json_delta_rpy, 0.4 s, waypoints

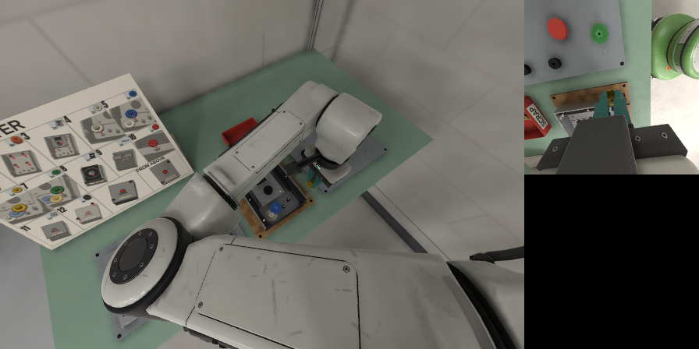R 585 -76 77, 0 0 -100, -100 1 0, 13. Base. Head -34 64. Camera 493 160 544, 36 -25 -90, -57 -82 0

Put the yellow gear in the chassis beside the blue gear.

{"arm": {"position": {"x": 1.1, "y": 76.8, "z": -0.7}, "rotation": {"roll": 0.2, "pitch": 0.1, "yaw": 0.0}, "grip": 0.09}}
